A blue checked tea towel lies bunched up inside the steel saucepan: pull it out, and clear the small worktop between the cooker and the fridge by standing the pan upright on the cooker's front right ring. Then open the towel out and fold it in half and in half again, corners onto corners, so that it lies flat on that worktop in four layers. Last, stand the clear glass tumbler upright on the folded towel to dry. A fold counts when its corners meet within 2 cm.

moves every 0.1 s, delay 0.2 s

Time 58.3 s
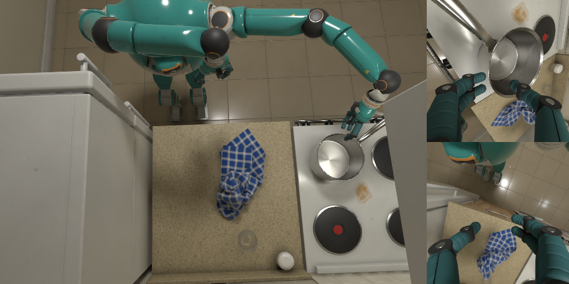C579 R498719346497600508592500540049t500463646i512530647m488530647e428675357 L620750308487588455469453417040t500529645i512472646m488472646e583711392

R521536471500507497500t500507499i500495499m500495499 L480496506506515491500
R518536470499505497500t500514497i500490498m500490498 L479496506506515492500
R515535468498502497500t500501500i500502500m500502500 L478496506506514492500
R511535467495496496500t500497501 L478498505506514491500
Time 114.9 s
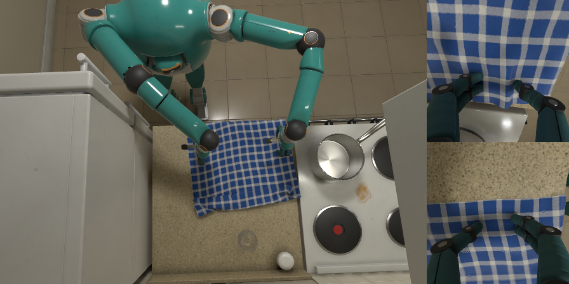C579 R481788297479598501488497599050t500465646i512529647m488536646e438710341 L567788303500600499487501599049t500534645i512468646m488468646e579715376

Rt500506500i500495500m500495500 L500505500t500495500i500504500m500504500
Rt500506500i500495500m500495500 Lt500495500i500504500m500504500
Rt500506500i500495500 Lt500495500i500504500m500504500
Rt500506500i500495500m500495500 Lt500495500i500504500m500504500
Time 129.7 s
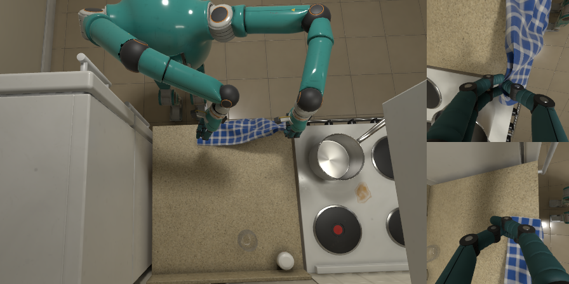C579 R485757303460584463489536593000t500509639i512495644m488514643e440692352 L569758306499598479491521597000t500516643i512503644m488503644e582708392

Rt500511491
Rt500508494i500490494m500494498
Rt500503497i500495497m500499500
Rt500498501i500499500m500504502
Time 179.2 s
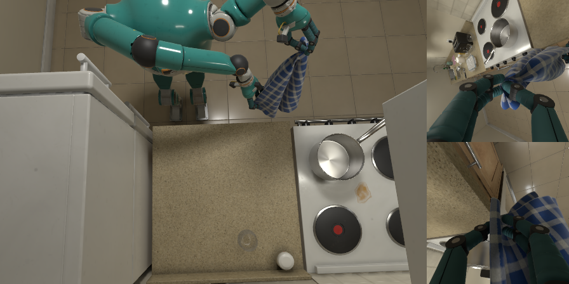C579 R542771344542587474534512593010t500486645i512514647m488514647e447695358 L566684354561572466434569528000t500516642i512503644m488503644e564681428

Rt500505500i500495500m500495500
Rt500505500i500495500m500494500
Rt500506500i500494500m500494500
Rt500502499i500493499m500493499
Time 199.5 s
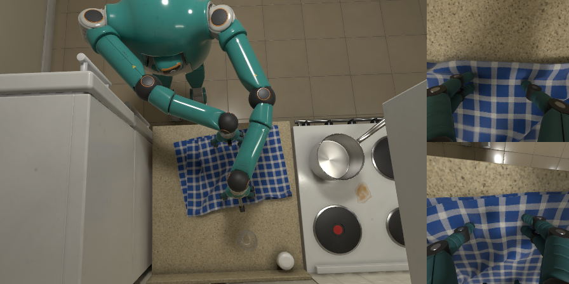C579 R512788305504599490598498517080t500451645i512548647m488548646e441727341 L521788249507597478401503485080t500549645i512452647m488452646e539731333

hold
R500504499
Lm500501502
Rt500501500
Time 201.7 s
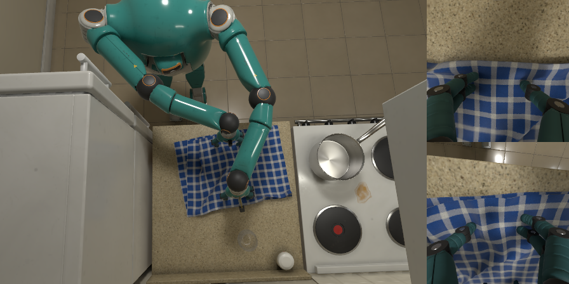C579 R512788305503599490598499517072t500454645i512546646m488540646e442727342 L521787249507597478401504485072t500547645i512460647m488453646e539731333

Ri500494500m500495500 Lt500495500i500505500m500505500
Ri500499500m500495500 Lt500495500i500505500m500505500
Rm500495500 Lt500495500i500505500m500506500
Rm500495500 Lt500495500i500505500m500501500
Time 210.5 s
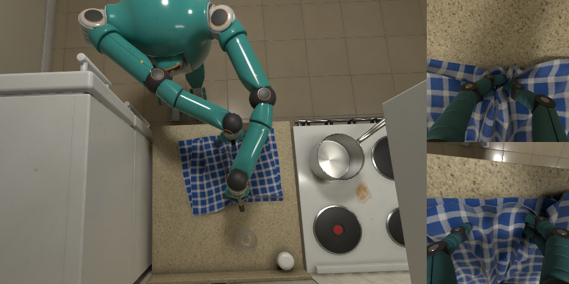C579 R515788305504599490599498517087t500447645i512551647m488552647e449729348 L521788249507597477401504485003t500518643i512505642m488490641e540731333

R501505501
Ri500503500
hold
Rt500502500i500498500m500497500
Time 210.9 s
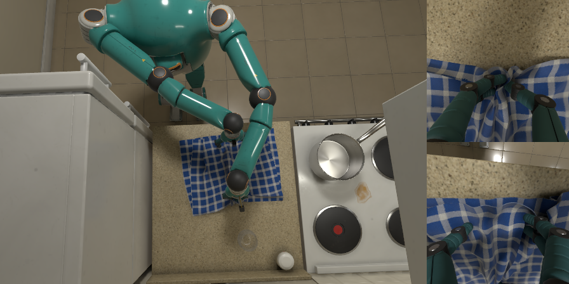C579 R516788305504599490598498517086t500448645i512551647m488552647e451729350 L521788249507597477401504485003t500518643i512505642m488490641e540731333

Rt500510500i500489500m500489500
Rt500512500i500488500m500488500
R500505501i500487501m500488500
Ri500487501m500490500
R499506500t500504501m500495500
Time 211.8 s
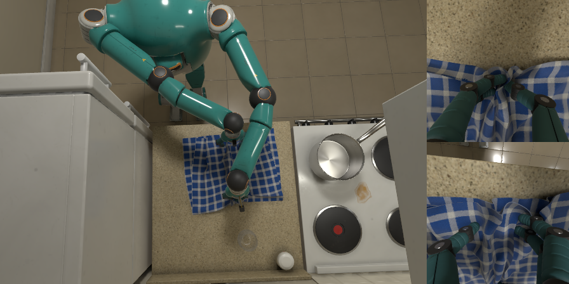C579 R516788305504599490599498517062t500460646i512543647m488536647e451729350 L521788249507597477401504485003t500518643i512505642m488490641e540731333

Rt500521495i500481498m500483496
Rt500527491i500474496m500478494
R499505500t500519494i500478497m500483496
Rt500507500i500489500m500492500
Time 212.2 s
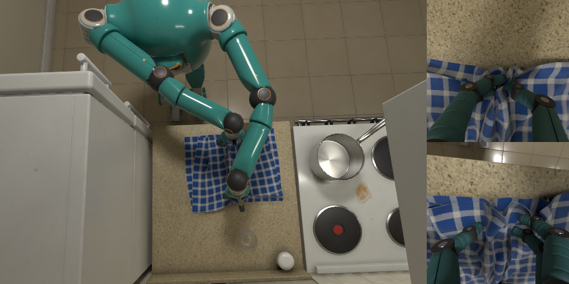C579 R516788305504599490598498517045t500471644i512539646m488528646e451729351 L521788249507597477401504485003t500518643i512505642m488490641e540731333

Rt500498504i500497502m500498502
Rt500495504i500500502
Rt500496503i500501502m500501502
Rt500497502
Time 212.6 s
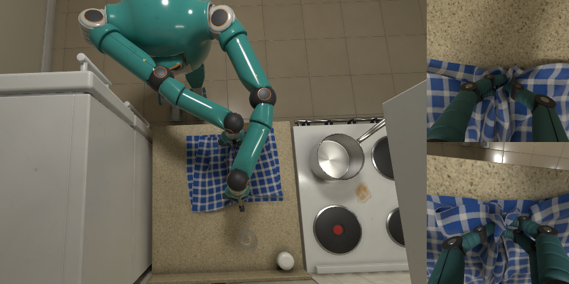C579 R516789305503599490598499517012t500487641i512520643m488513643e451730350 L521788249507597477401504485003t500518643i512505642m488490641e540731333

Rt500497502m500501501
Ri500502502m500501501
hold
Rt500498501
Rt500498501
Rt500496501i500503502m500502501
R498504500501499501500t500485502i500514503m500515502
R497504500502499500500t500469502i500528503m500532502
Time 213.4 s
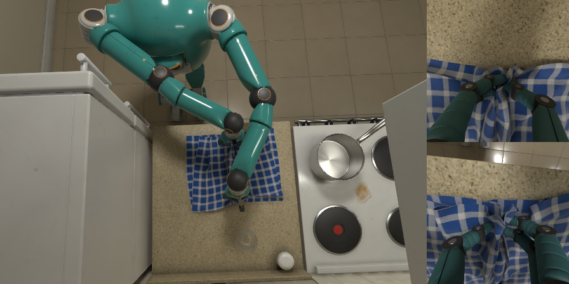C579 R516789305503599490599499517018t500482644i512521645m488515646e451729351 L521788249507597477401504485003t500518643i512505642m488490641e540731333

R496505500503499500500t500465501i500533502m500537500
R496505499t500469499i500531500m500532498
R497505500502500500500t500478497i500525498m500524496
R496505499503500500500t500485497i500518497m500507498
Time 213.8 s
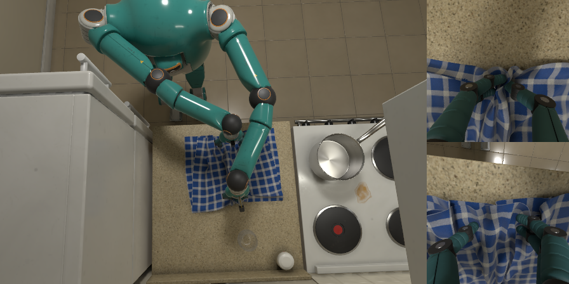C579 R514788305504600492598498518075t500452647i512543647m488546648e449729348 L521788249507597477401504485003t500518643i512505642m488490641e540731333

R495504499503499500500t500490497i500513497m500499500
R496503499502499500500t500494498
R496502498502499500500t500498499i500502499
R496502497503499499500t500501501i500501501
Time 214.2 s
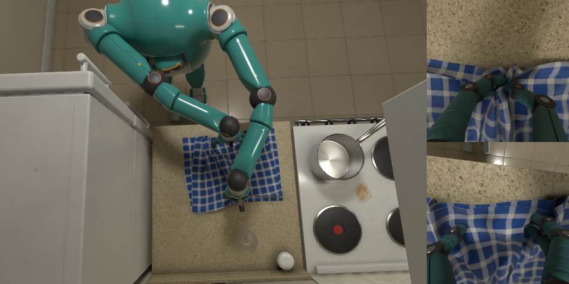C579 R513789305503600495598497519107t500436644i512564645m488558646e446729346 L521788249507597477401504485003t500518643i512505642m488490641e540731333

R496502497503500499500t500511503i500492503m500496501
R496503497502500499500t500518503i500485503m500491501
R496503498502499499500t500525502i500479503m500485501
R497504498503499499500t500529500i500479501m500482500
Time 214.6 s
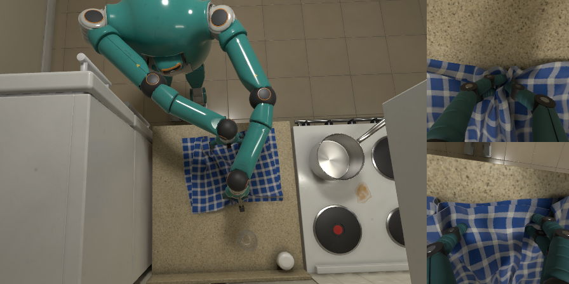C579 R511788305504600498598497519102t500440644i512562646m488555647e445729344 L521788249507597477401504485003t500518643i512505642m488490641e540731333

R498504498503499498500t500520499i500487500m500488499
R498504498503499498500t500509499i500494499m500495499
R497503497503499498500m500499499
R497502497503500499500t500505500i500493499m500493499
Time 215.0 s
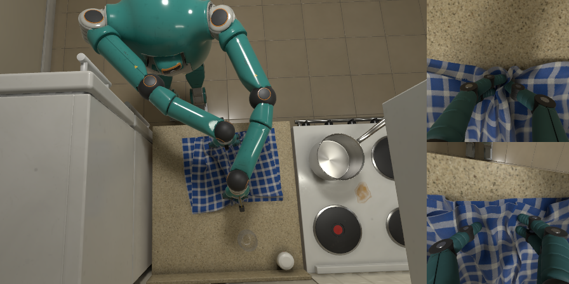C579 R509788304504600501598496520057t500465645i512541648m488538647e443728342 L521788249507597477401504485003t500518643i512505642m488490641e540731333

R497502496503500499500t500503500i500494499
R497502496m500495500
R496503497502499499500i500497500m500497501
R495502496503499499500t500500501m500498500
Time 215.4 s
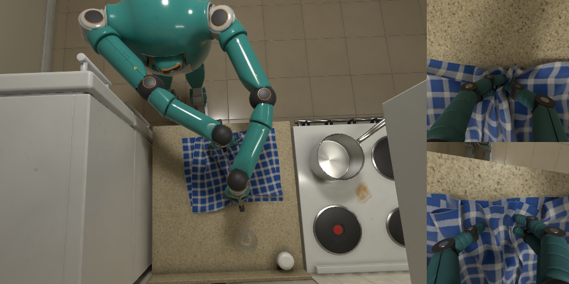C579 R507788303505600505598494521046t500470644i512535646m488532646e442729342 L521788249507597477401504485003t500518643i512505642m488490641e540731333

R495502496
R496503497502499500500m500498500
R496503497503499500500i500499500
R497503497m500498500
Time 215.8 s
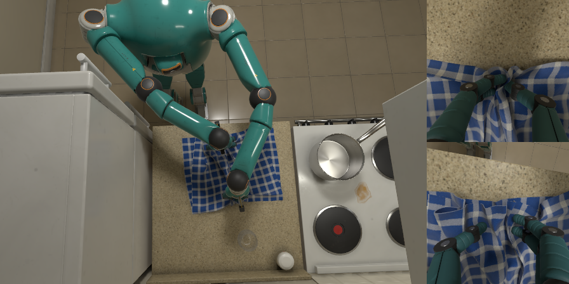C579 R505788302506600508597493521042t500473644i512533646m488531646e441729340 L521788249507597477401504485003t500518643i512505642m488490641e540731333

Ri500499500
hold
R499503498
Rt500497501
hold
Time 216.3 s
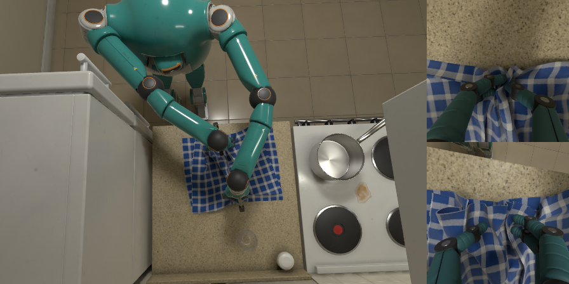C579 R504788302505599510597492522040t500474644i512532646m488530646e442730342 L521788249507597477401504485003t500518643i512505642m488490641e540731333

R500503499499500500500t500496501i500501500m500501500
R502504499496500501500t500486502i500509501m500510501
R504504500493501502500t500473502i500521501m500523501
R505504501492501502500t500470501i500524500m500526500
R504505500493500502500t500471500m500519499
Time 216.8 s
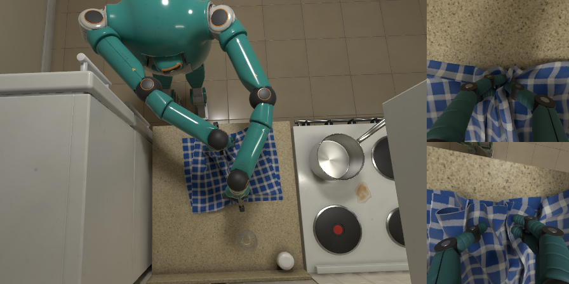C579 R504788302505600507597494522043t500472644i512534647m488532647e441729340 L521788249507597477401504485003t500518643i512505642m488490641e540731333

R503504499496500501500t500477498i500509499m500510499
R503504499t500483497i500506499m500505499
R504504500499501499500t500490497i500506499
R505503501i500506499m500501500
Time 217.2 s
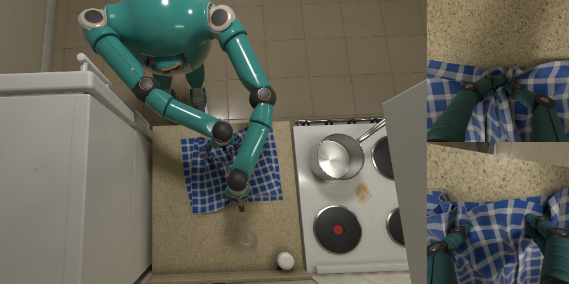C579 R506788302502600497598499522098t500440646i512554647m488556647e440728339 L521788249507597477401504485003t500518643i512505642m488490641e540731333

R504503500499500500500t500497499i500506499
R504503500499500500500t500499500i500506500
R504503501t500501501i500506500
R505503501498500501500t500502501
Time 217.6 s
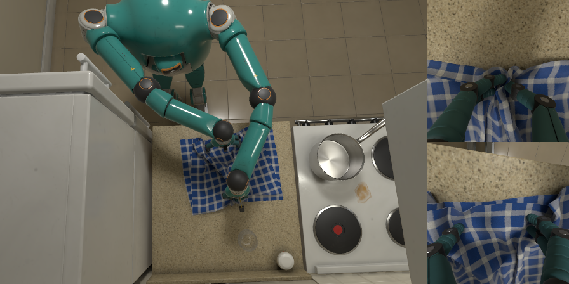C579 R507789302503600496598498521107t500433643i512557646m488559647e440728340 L521788249507597477401504485003t500518643i512505642m488490641e540731333

R505504501t500503501
R504504501499501500500t500502501
R504504500499501500500t500507502i500497501m500497501
R505504500t500511502i500493501m500494501
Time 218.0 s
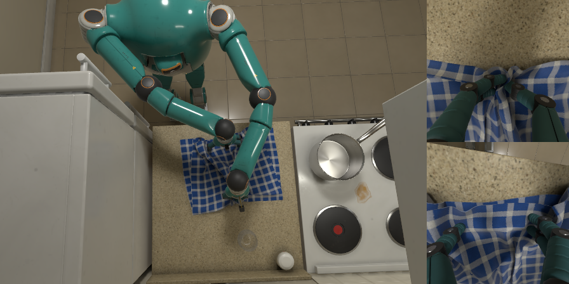C579 R509789302503600494598498521106t500435644i512559647m488559647e441728341 L521788249507597477401504485003t500518643i512505642m488490641e540731333

R505504501499500500500t500513502i500491501m500493501
R505504501498500500500
R504505500t500506501i500496501m500498500
R504505500499501499500t500503500i500498500
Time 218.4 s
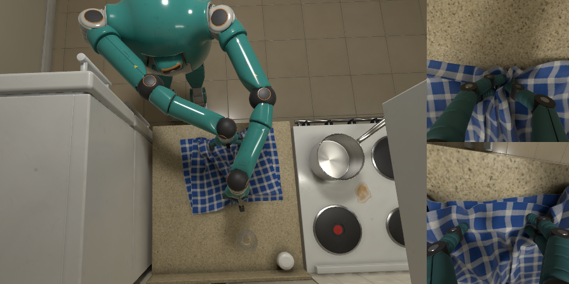C579 R510788303503600493598498520096t500441646i512555647m488554648e443728342 L521788249507597477401504485003t500518643i512505642m488490641e540731333

R505504500
R504504500499500500500m500500499
R503504500
R502504500500500500500i500500499
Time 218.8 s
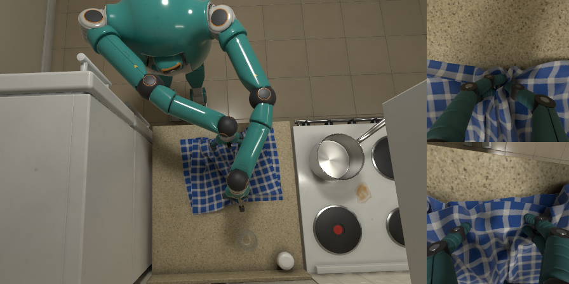C579 R512788303504600491598498519090t500444646i512552647m488552648e443728343 L521788249507597477401504485003t500518643i512505642m488490641e540731333

Rt500502500
Rm500499500
Rt500503500i500499501
Ri500499501
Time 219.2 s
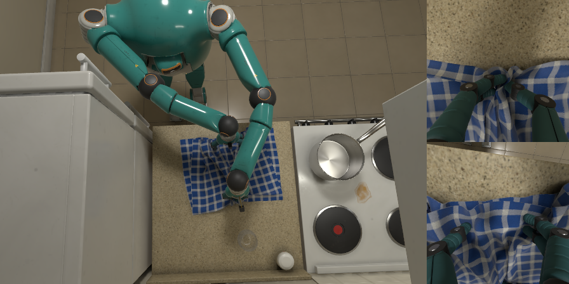C579 R512788303504599490598498519089t500445646i512551646m488551647e444728343 L521788249507597477401504485003t500518643i512505642m488490641e540731333

hold
R501502499
R501501500
R502501500
R503501500
R504501501499500500500
R504501501498500500500
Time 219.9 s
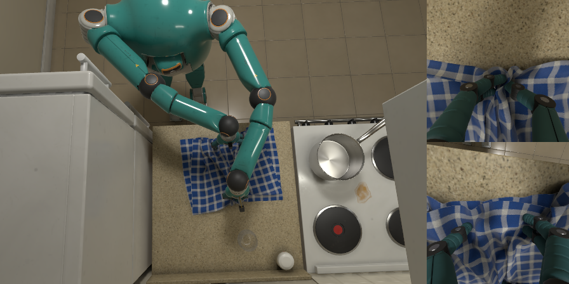C579 R513788303504599490598498519086t500447646i512549647m488551647e445728344 L521788249507597477401504485003t500518643i512505642m488490641e540731333

R504501500
R504501499
R504501500
R503500500
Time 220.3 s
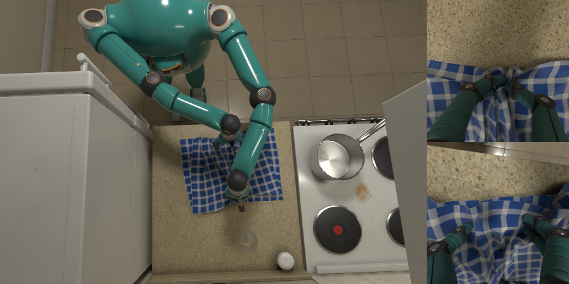C579 R514788303504599489598498519086t500447646i512549647m488551647e445728345 L521788249507597477401504485003t500518643i512505642m488490641e540731333

R501497499
R501494500
R500493499t500498500i500504500m500502500
R500494499t500493500i500509500m500508500
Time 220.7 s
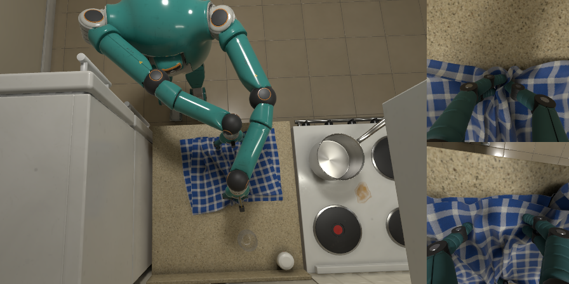C579 R515787303504599489598498519086t500447646i512550647m488551647e448728347 L521788249507597477401504485003t500518643i512505642m488490641e540731333

R500496499
hold
hold
hold
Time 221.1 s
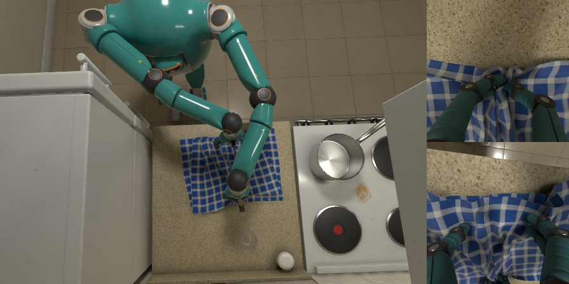C579 R515785303504599489598498519099t500441646i512557647m488557647e448726347 L521788249507597477401504485003t500518643i512505642m488490641e540731333

hold
hold
R501502499
hold
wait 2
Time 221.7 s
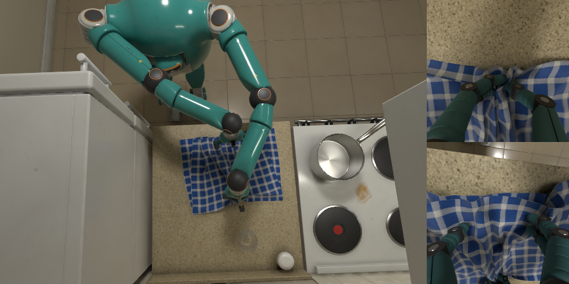C579 R515785303504599489598498519100t500441646i512558647m488558647e448727347 L521788249507597477401504485003t500518643i512505642m488490641e540731333

R495499498502500500500t500508500i500494500m500494500 Lt500479490i500513493m500502499
R490498498504500501500t500513500i500489500m500489500 L501506500t500489496i500498500m500496502
R488498498506500501500i500489500m500489500 Lt500504501i500478504m500487504
R489498499506500501500i500489500m500489500 L501505501t500511502i500468504m500483505
